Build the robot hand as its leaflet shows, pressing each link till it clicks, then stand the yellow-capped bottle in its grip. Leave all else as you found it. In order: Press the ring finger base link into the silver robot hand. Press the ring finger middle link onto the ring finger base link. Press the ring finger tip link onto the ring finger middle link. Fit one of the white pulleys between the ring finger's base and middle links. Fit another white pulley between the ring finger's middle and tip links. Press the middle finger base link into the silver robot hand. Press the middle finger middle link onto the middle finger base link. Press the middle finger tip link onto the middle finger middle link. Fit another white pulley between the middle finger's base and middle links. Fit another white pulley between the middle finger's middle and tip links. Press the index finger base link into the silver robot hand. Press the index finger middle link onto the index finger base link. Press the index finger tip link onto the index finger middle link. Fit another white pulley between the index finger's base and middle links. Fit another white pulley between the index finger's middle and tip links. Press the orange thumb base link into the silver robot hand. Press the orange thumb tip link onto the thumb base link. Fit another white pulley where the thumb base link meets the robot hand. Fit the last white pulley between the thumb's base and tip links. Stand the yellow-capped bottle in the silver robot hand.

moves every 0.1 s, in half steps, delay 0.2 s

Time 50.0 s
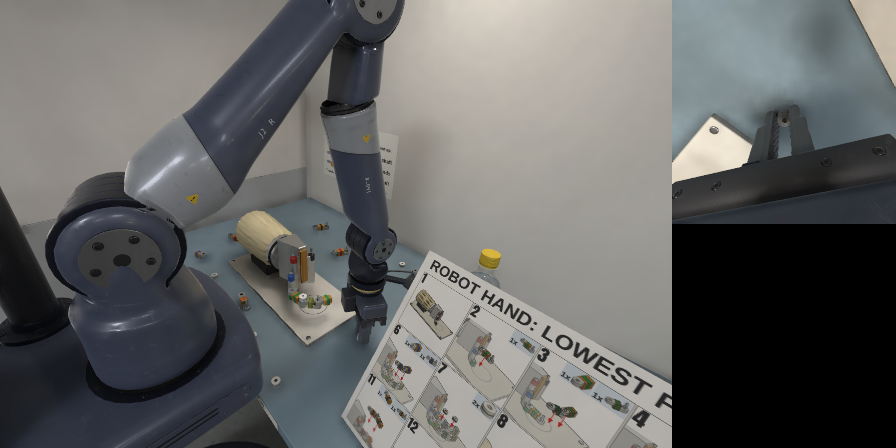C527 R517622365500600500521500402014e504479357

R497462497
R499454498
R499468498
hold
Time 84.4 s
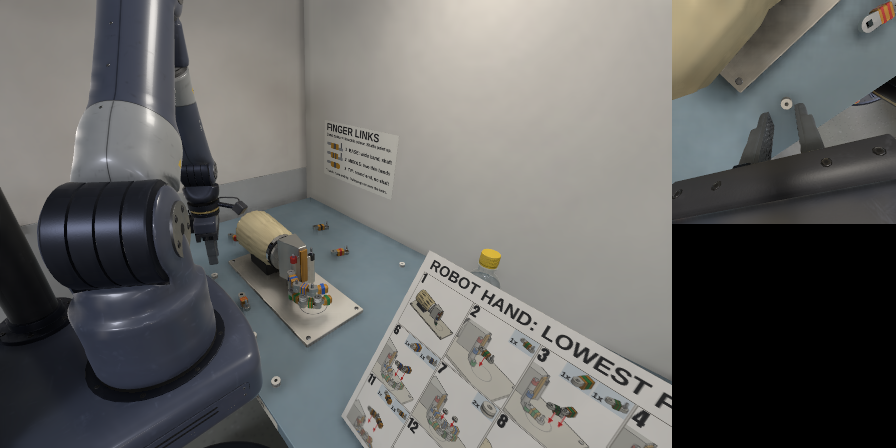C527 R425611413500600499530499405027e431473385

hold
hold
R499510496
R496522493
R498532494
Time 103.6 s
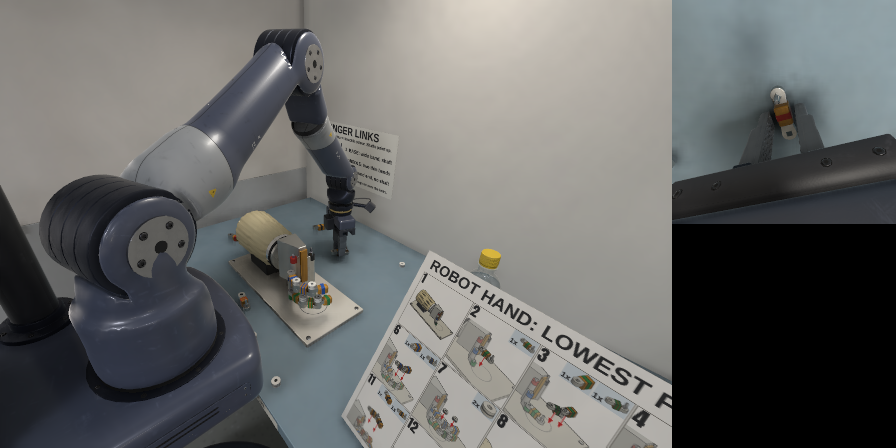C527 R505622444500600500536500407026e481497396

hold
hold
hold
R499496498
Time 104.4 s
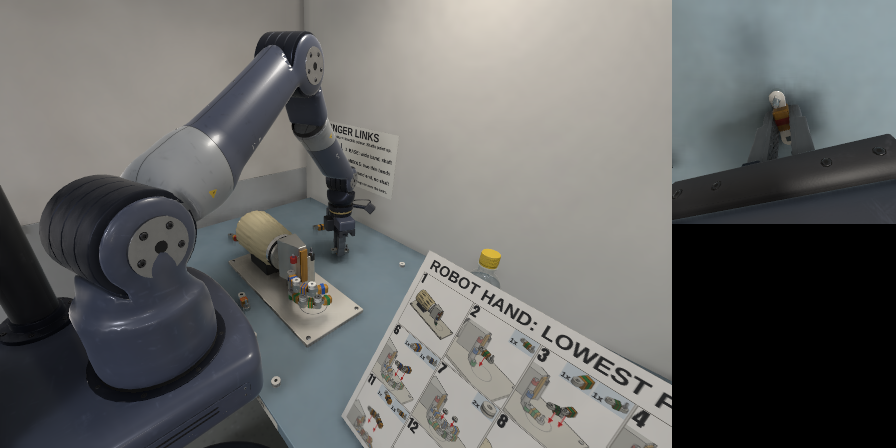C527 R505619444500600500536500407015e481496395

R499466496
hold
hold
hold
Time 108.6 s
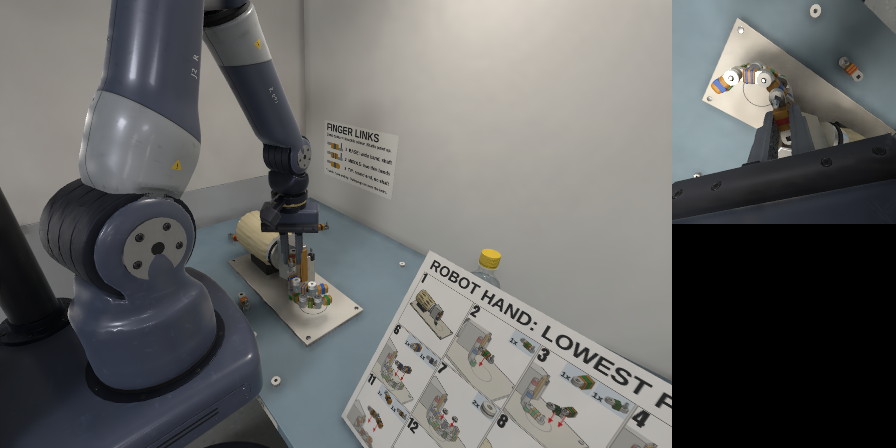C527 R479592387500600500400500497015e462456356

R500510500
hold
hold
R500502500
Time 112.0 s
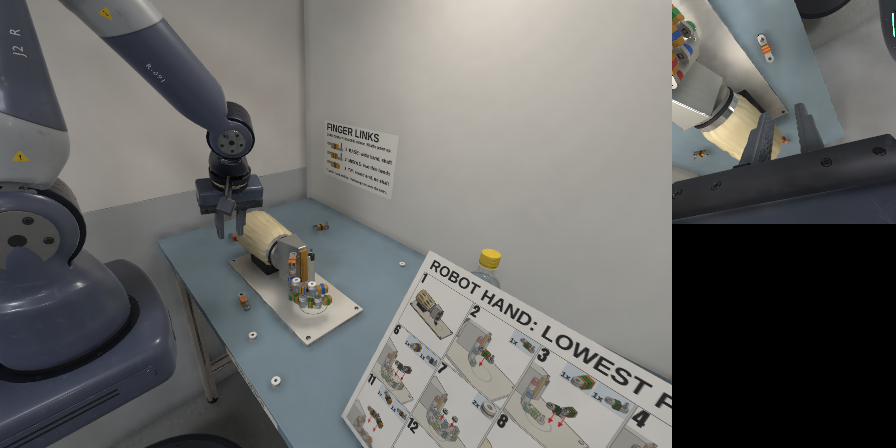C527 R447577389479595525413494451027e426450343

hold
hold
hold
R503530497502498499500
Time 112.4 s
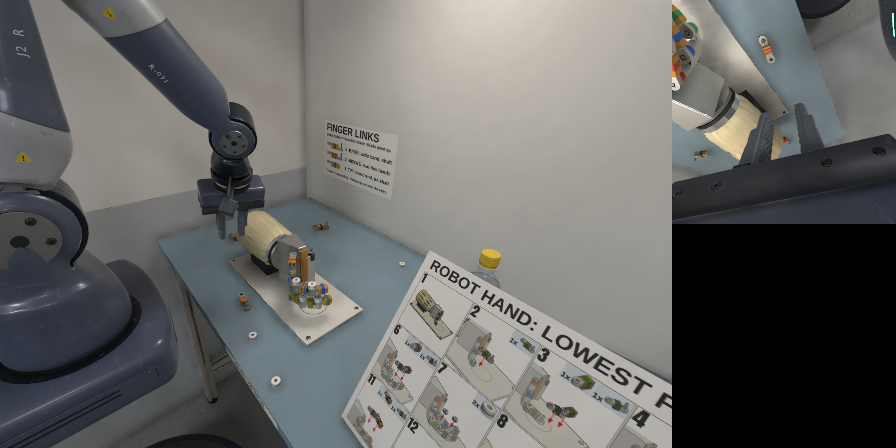C527 R447577389479595525413494451027e426450343

R507564496503498497500
R510594496505496496500
R512612495506494495500
R512604495505494496500
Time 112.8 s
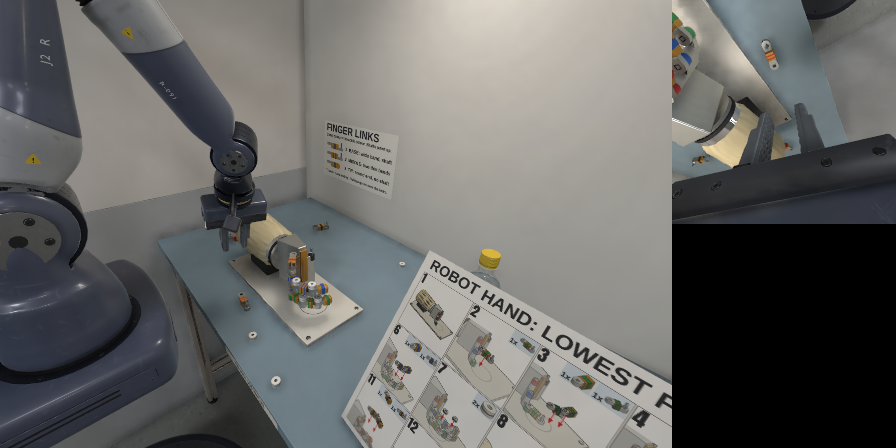C527 R449593389480594527415497448027e438455352

R510584494505496496500
R506556495
R503534495
R502516496
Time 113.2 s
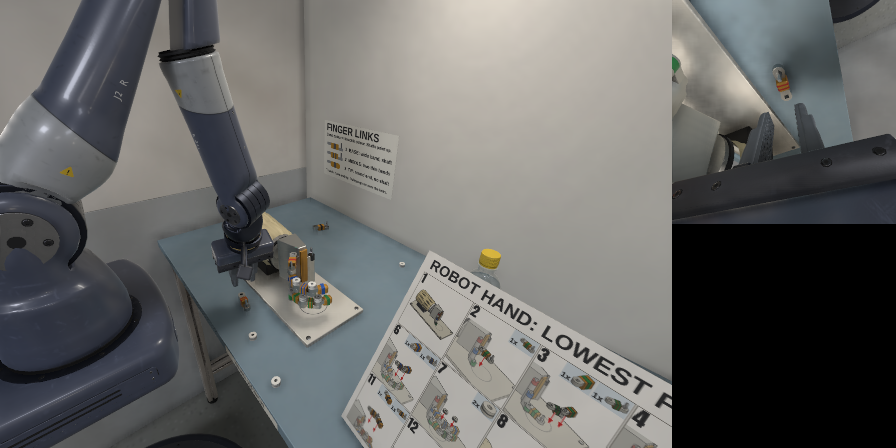C527 R451608388481594529416499446027e456469365

hold
hold
hold
hold
R494510502
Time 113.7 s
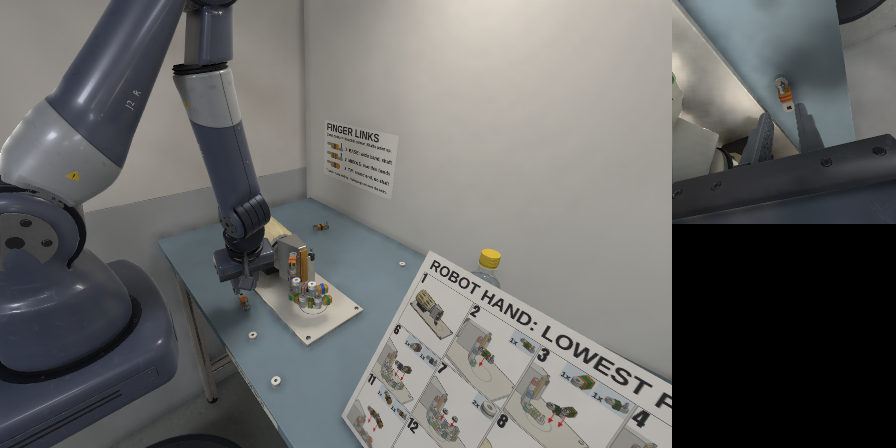C527 R451610387481594529416500446027e458471366

R491522502
R494532502
R497538500
R499534498
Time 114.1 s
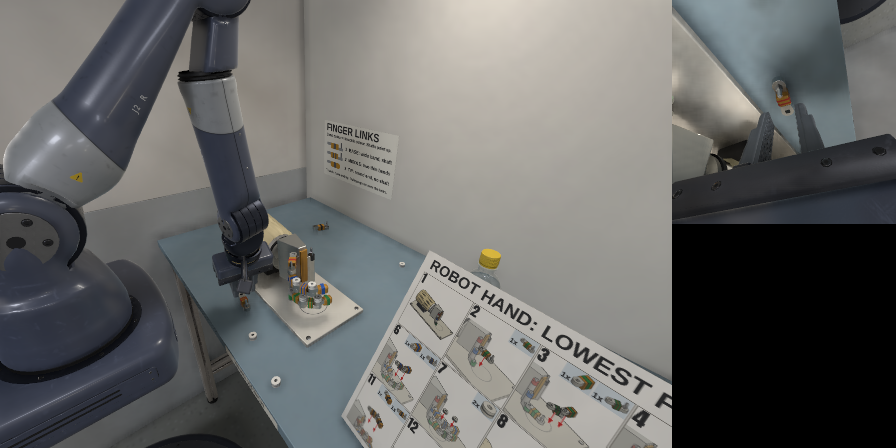C527 R450615388481594529416500446027e461475370

R499526498
R500516500
R500508500502498499473
hold
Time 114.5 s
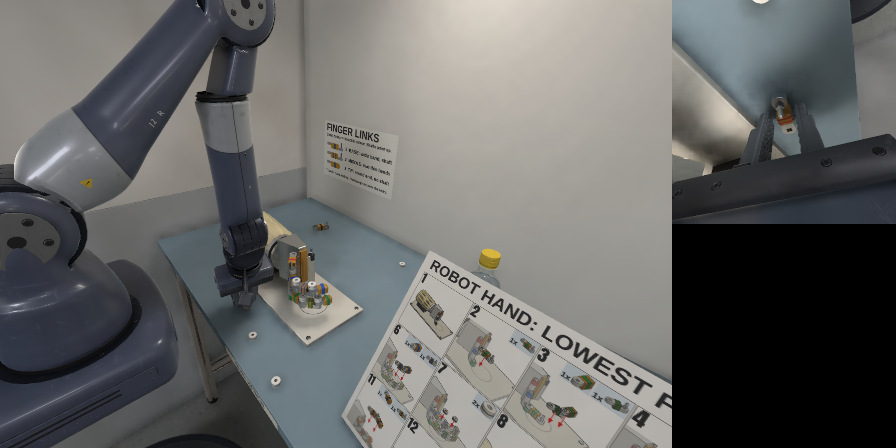C527 R449621388481594529416500446026e465481374

R500500497500500500500
hold
R499496498
R499486498
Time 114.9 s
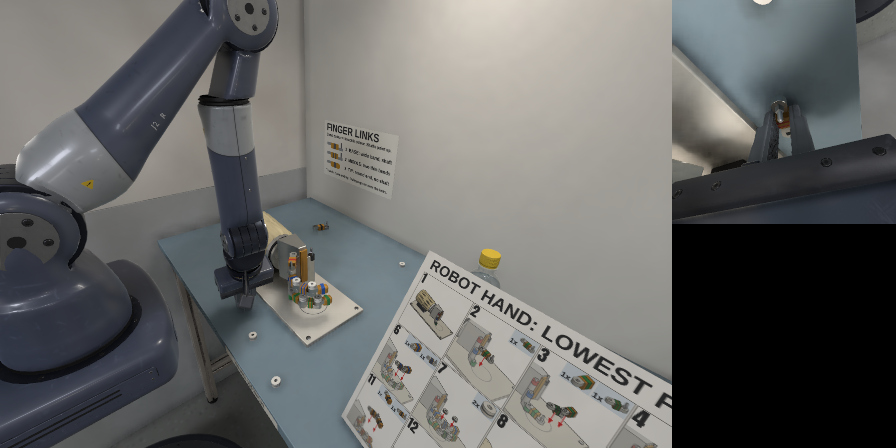C527 R449621388481594529416500446015e465482374

R499474498
R499462498
R500454500
R499468498
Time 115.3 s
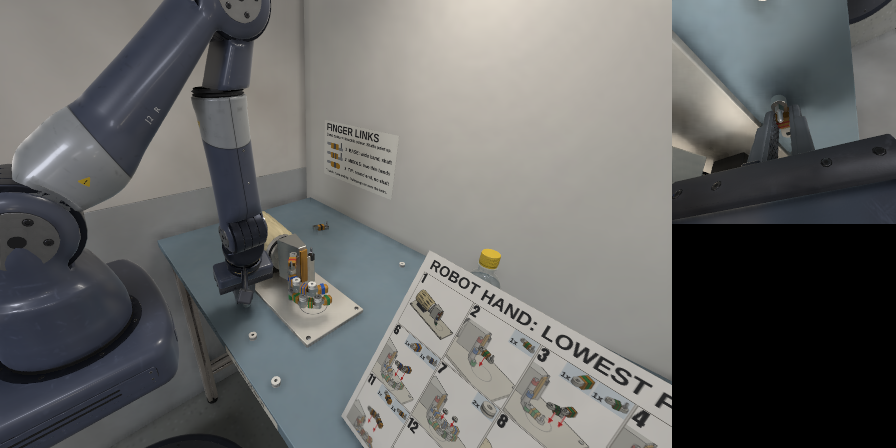C527 R449616388482594529416500446015e462476371

hold
hold
hold
R502480499
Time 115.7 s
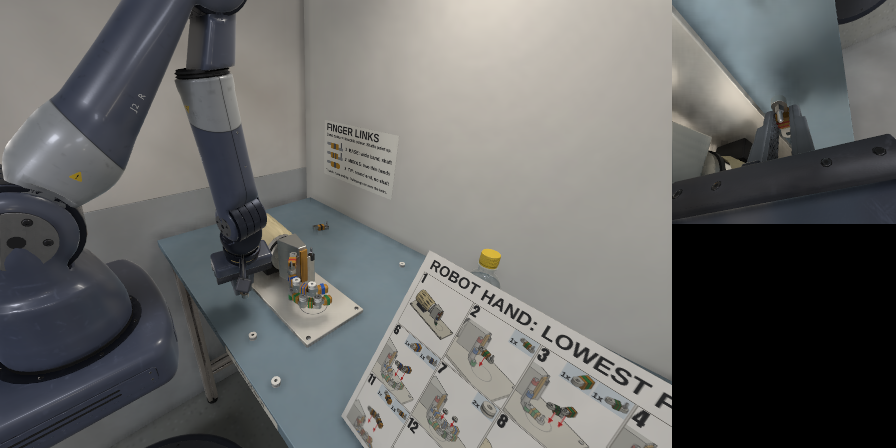C527 R449612388481594529416500446015e459472369

R500454497500498500500
R499428496500494500500
R500408494500490500500
R507390486500488500500
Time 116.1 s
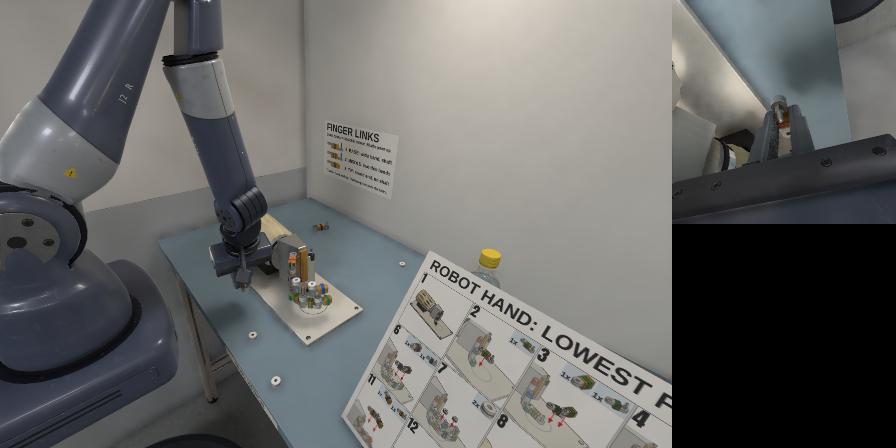C527 R450603388481594529417500444015e451464362

R513386475497486500500
R532406451497484500500
R556436433498484501500
R585472442498484501500
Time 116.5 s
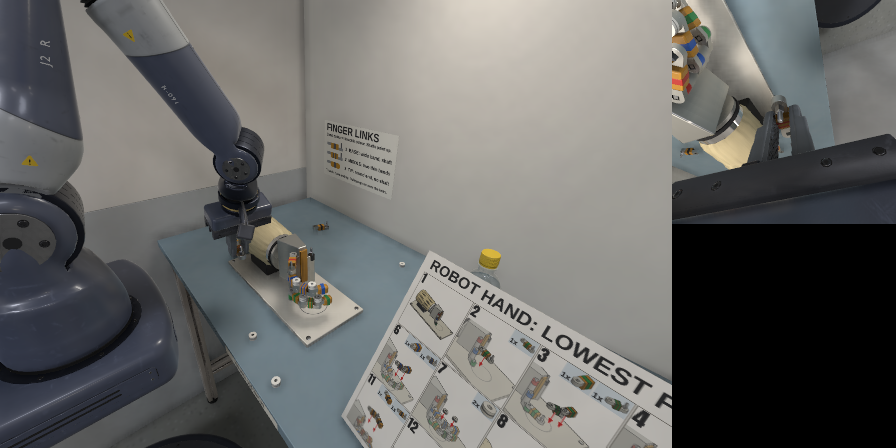C527 R453580382479594526424501435015e431451343

R606502466498486501500
R605518496498488501500
R590524515500490500500
R557528517502494499500
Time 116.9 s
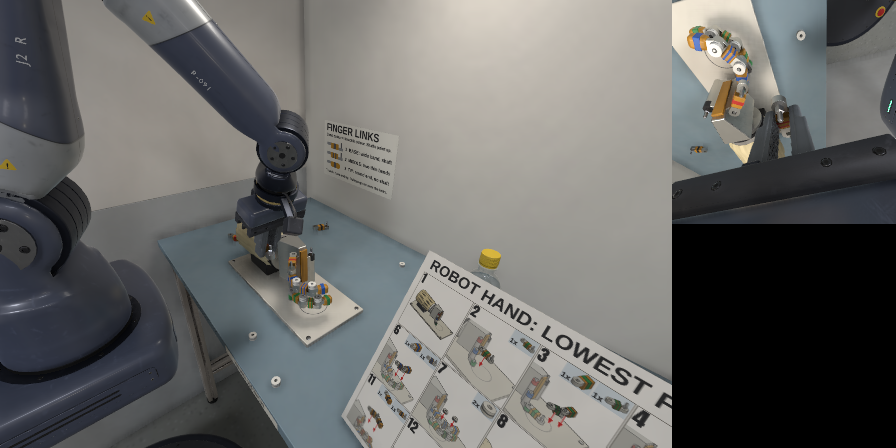C527 R474578375475594523431499428015e442455342

R530530511502496499500
R511518504
hold
hold
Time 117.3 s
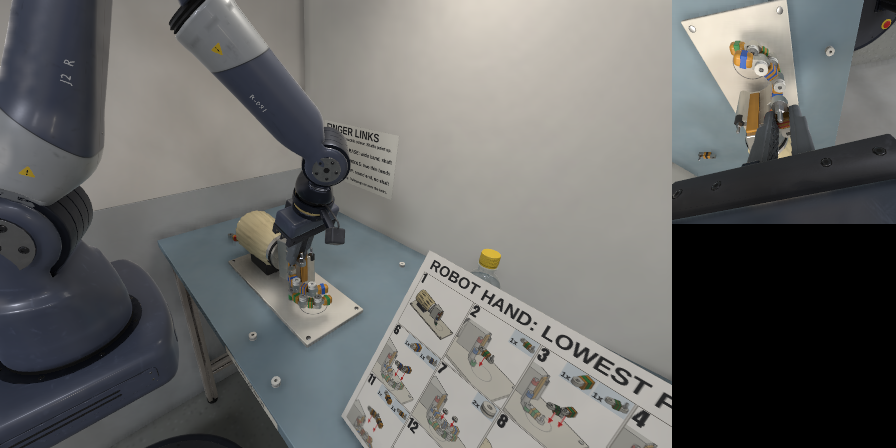C527 R482584378474594523433500425015e452459345

hold
hold
R498502501
R498506501
R498510501
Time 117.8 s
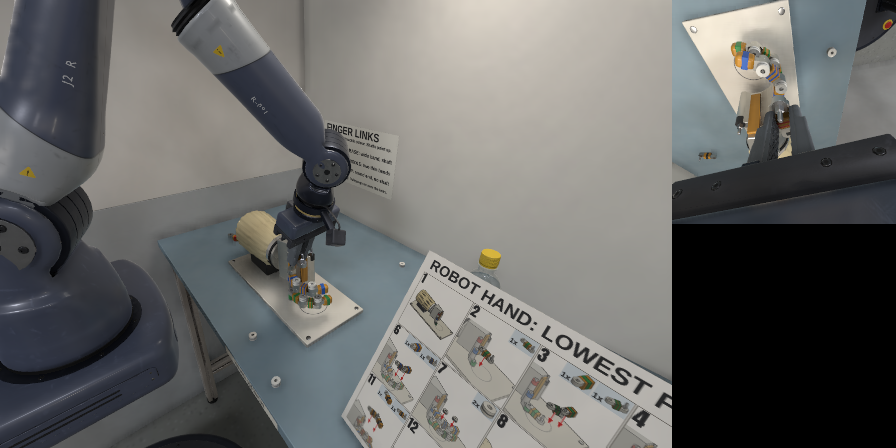C527 R482584378475594523433500425015e452459345

R498510501
R500510503
R500510503
R498510501
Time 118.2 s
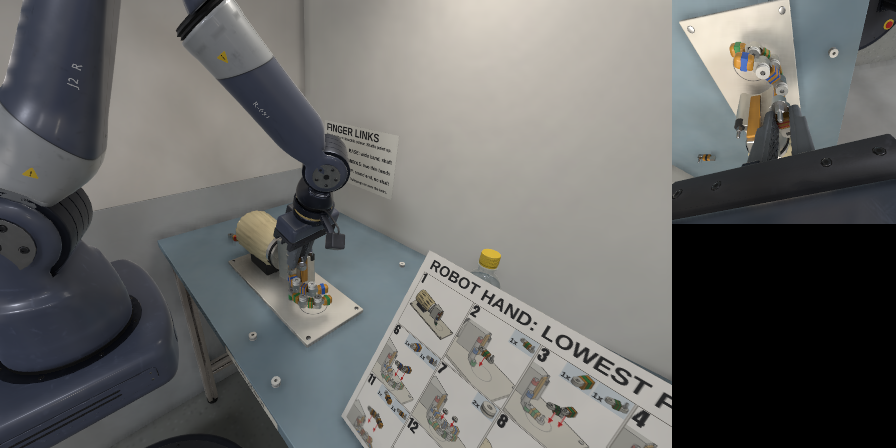C527 R482586379475594523433500426015e453460346

R499510498
R500510497
R500510497
R500510500
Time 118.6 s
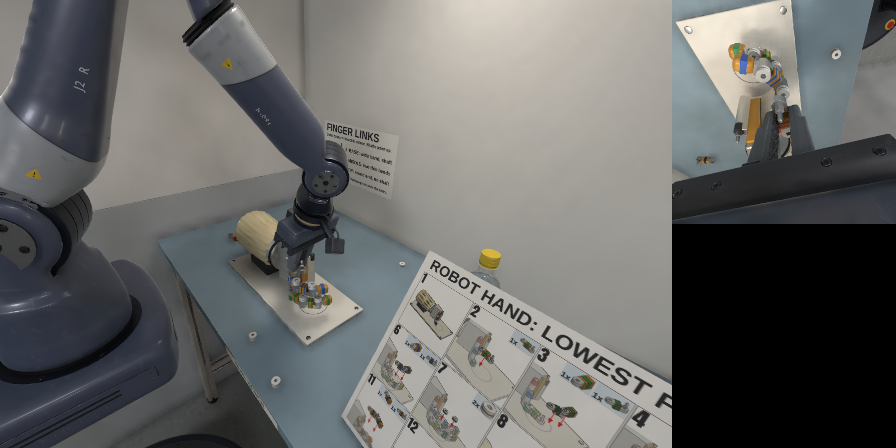C527 R482589379475594523433500425015e455462347

R500510500
R499510498
R499510498
R500510500
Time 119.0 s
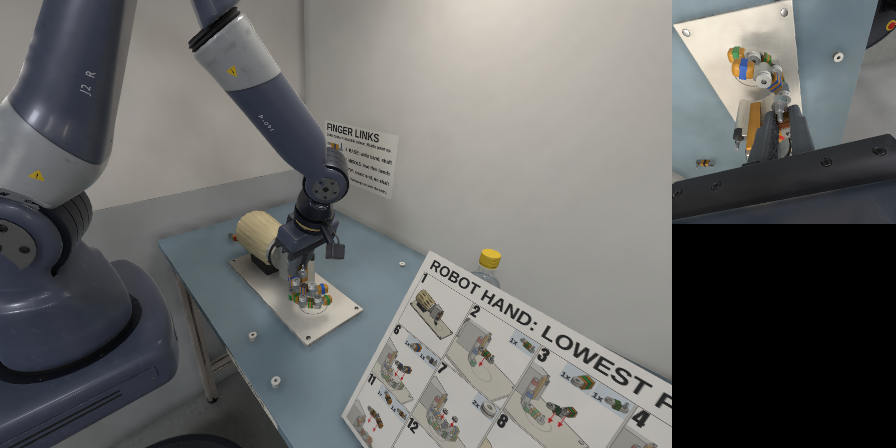C527 R482591379474594523433500425015e457463348

R500510500
R499508498
hold
hold
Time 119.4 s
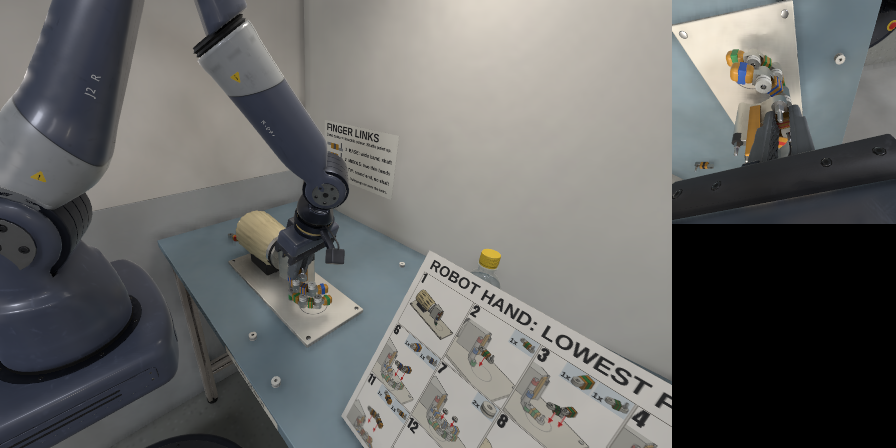C527 R482593379474594523433500425015e459464348

R500502500
R500500500500500500515
R500500500500500500512
hold
R499498498
R499494498
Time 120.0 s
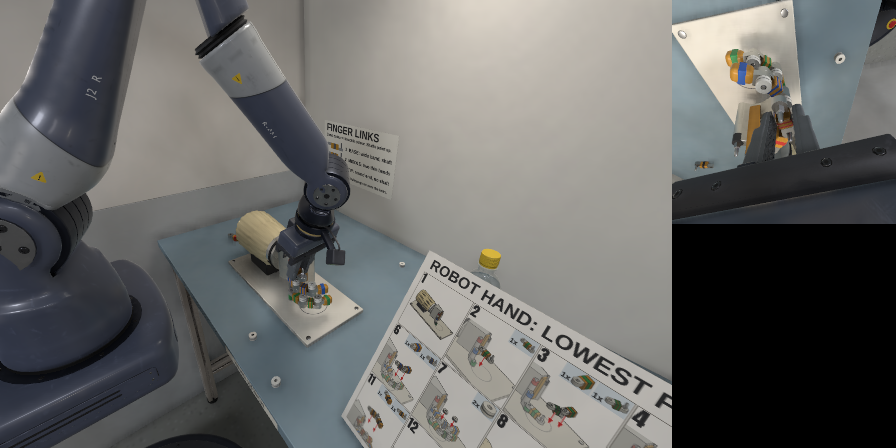C527 R482593379474594523433500425027e459464348

R499478498
R494458502
R475436519500498497500
R450428540499494496500
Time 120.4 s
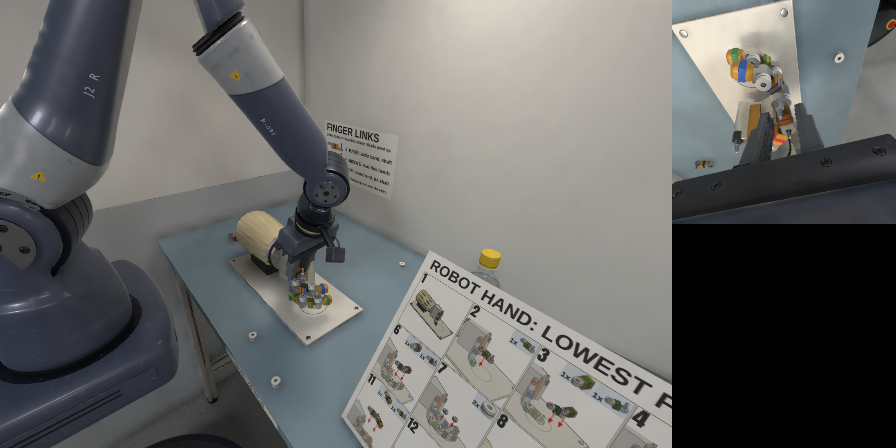C527 R482590379474594523433500426027e455461347

R426450561496492493500
R412478579496490493500
R405498585496488493500
R404506588496488490500
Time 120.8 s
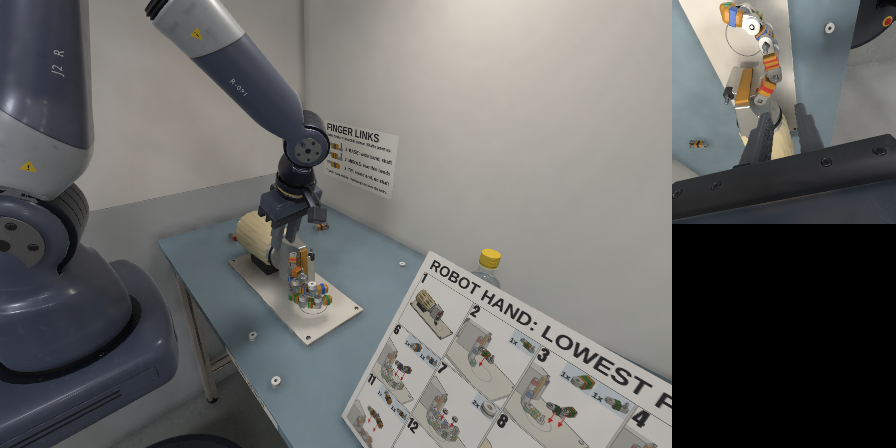C527 R470578389477595520437502423027e438454349

R411508593496488490500
R418508598496486490500
R426508604495486488500
R433508609494486490500
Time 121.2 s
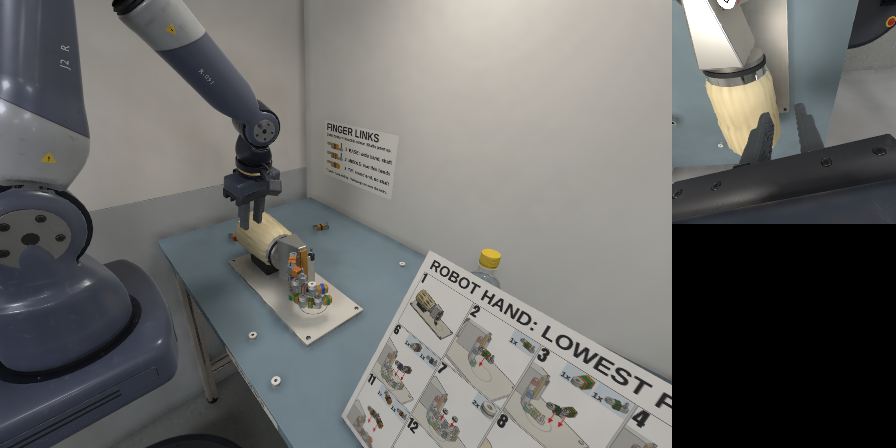C527 R449579409483598515445503417027e429455358

R440510613495486491500
R447512615495486491500
R454524614494486490500
R458542610495486491500
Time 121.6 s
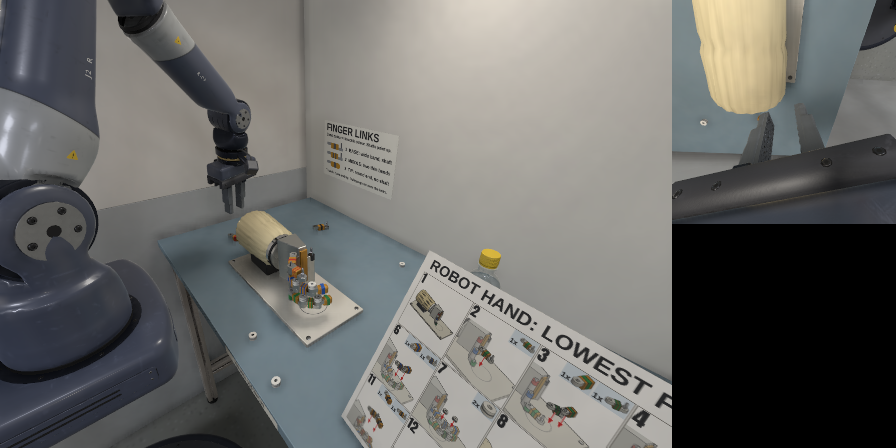C527 R434581433491599508455503411027e423461375

R467570593495486494500
R474594573495488494500
R484602546496492493500
R494596524498494494500
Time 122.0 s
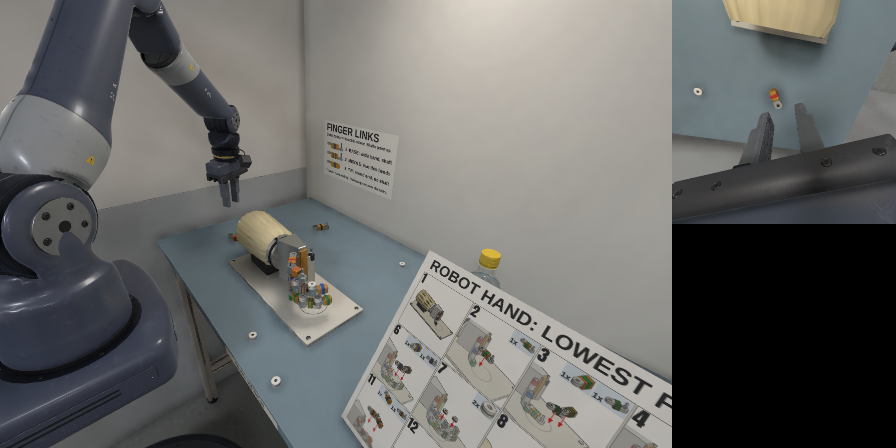C527 R425593455497600502464501407027e420477395

R499574508500494497500
R501548502500496500500
R500520500
R500506497
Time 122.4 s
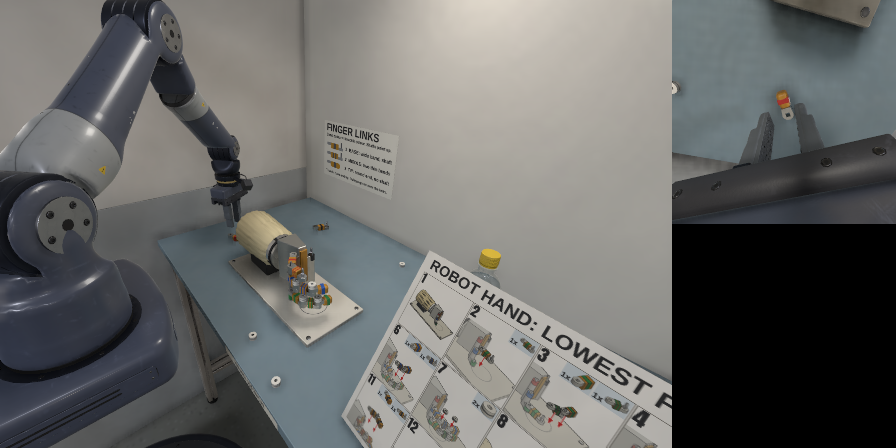C527 R424612460500600500469500405027e419489405

hold
hold
hold
hold
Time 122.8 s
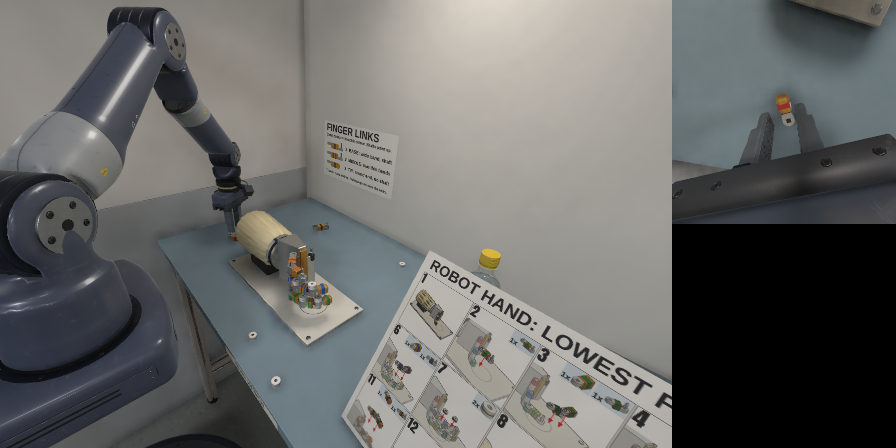C527 R424613460500600500469500405027e419489405

R500498497
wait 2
R499512498
R497528500
R497536500500502500500
R499534498
R500528497
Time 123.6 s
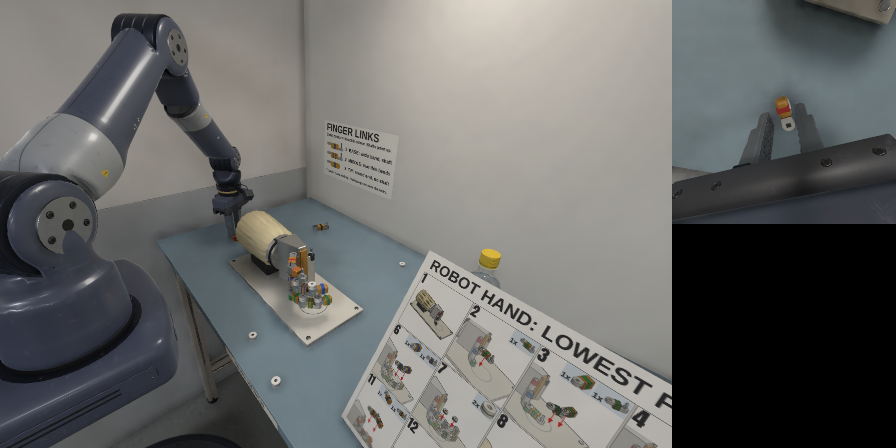C527 R423618460500600500469500405027e419493407

R500518497
R500510497
R500504497502500499473
hold
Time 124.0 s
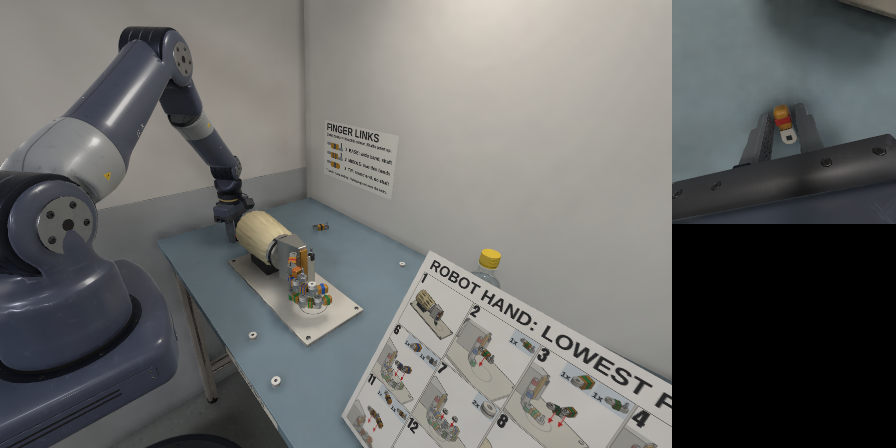C527 R423623460500600500468500405026e419496409

hold
R500500500
R500498500
R500488497
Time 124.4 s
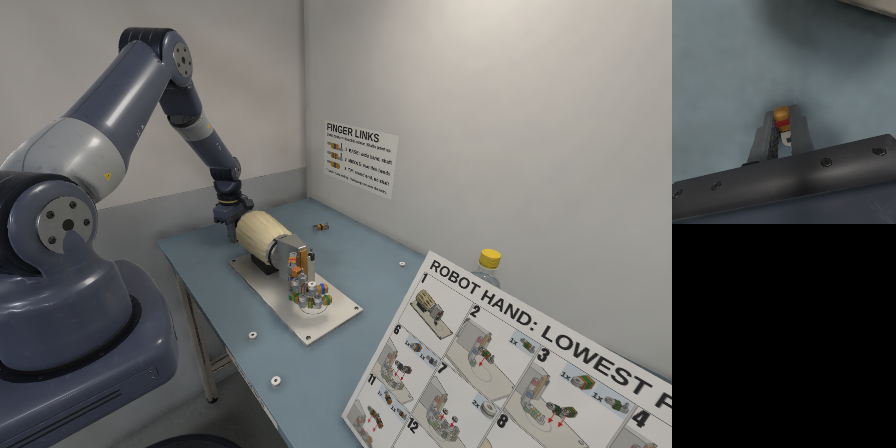C527 R423623460500600500468500405015e419496409

R500474497
R500458497
R500452497
R500466497
hold
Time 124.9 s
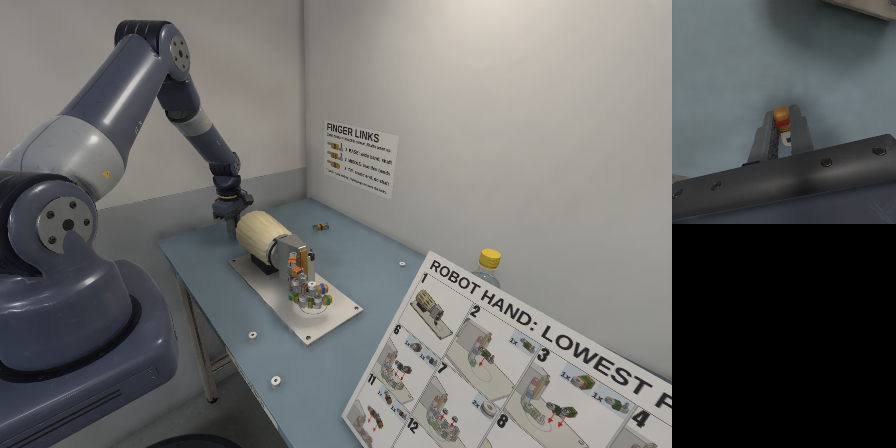C527 R423617460500600501468501405015e419491406

hold
hold
hold
R500468497500498500500
R503432495
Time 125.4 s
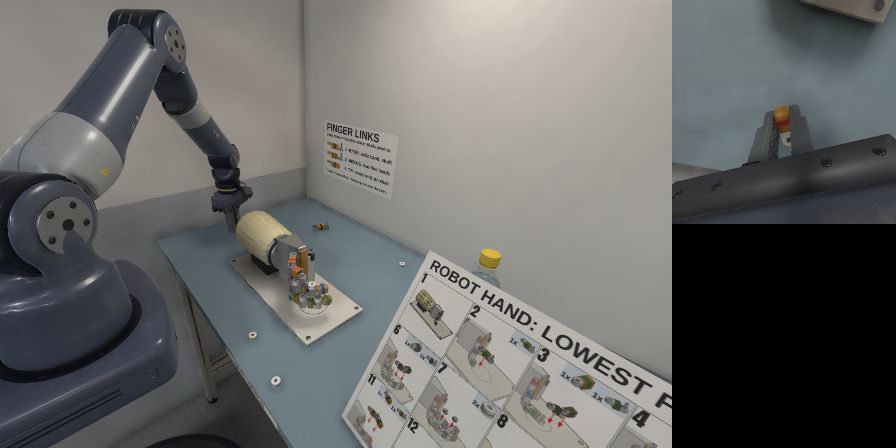C527 R423614460500600500468500405015e419490405

R512400490500496500500
R523382480500494500500
R539382463498494501500
R556398449498494501500
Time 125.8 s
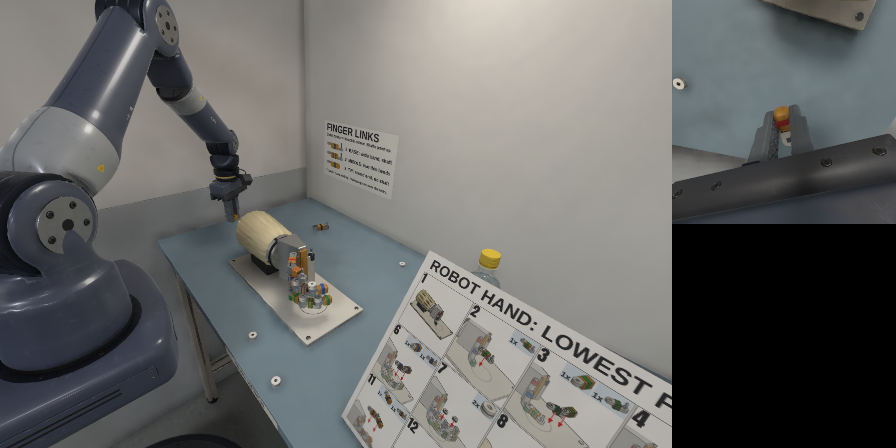C527 R425598459500600501471501404015e419478396

R576426434499494498500
R591454421499492498500
R598478415499492498500
R597494410499492498500
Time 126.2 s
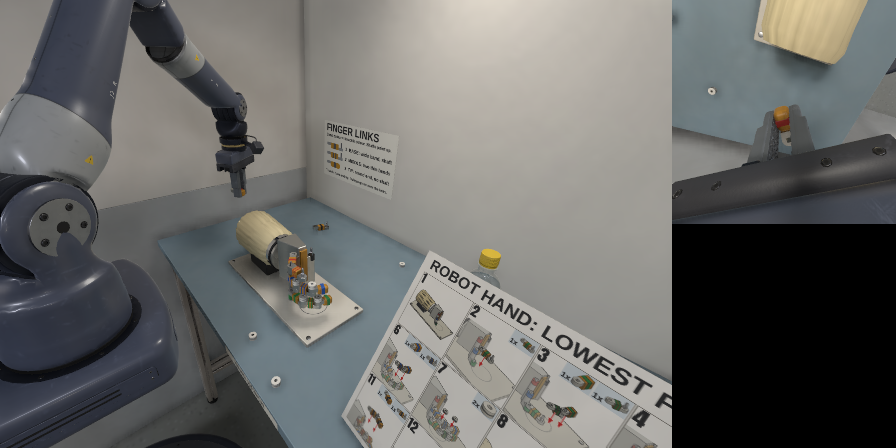C527 R442577445500600500477500403015e425465380

R595500405500492500500
R589500399500492500500
R580500394499490498500
R574500390499490498500
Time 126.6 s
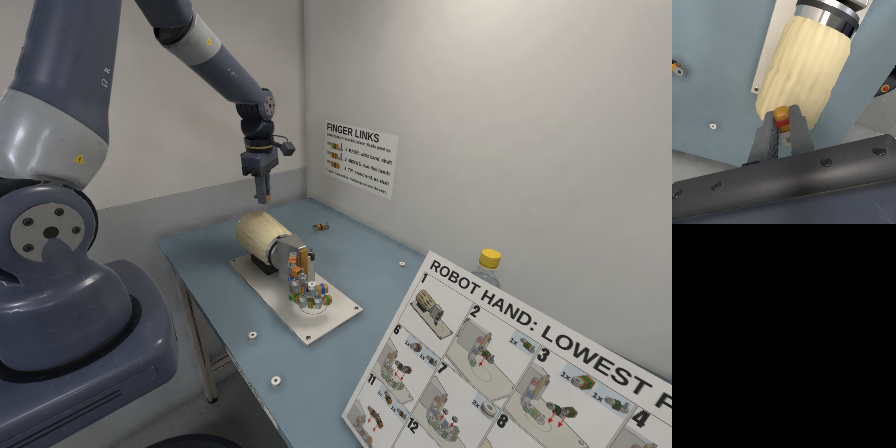C527 R460577428500600501482501402015e433461369

R569500384499492498500
R562500382499494498500
R558506378499494498500
R555512381499494498500
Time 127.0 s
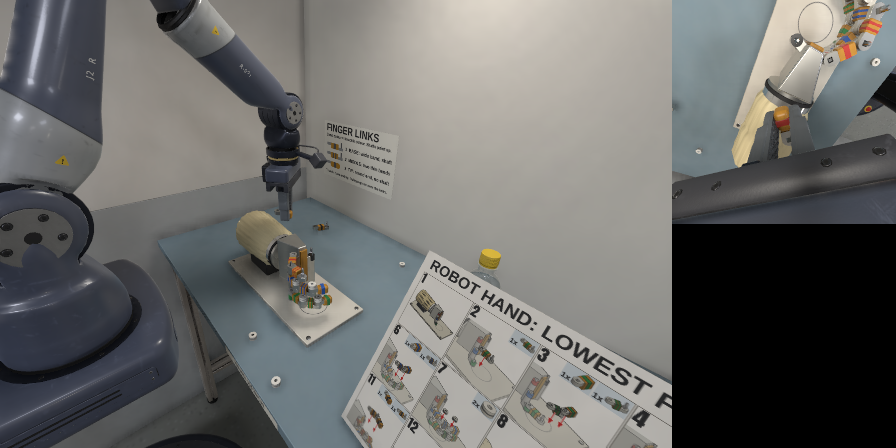C527 R477577404500600501489501401015e438457357

R547524396497494500500
R537536415
R525540446499498498500
R513536475499498498500
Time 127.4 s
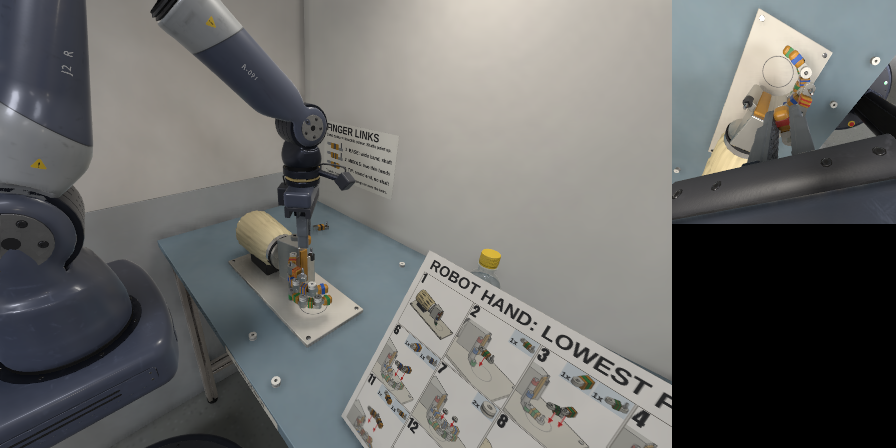C527 R489582378500600500493500400015e444457349

R503522492
hold
hold
hold
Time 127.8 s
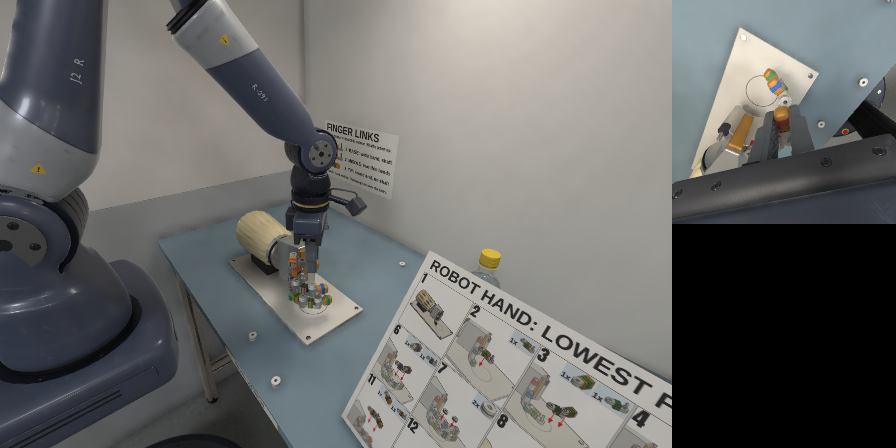C527 R490587375500600500494500400015e448459350

hold
hold
R500500500
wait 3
R499502498
R499506498500502500500
R499508498500504500500
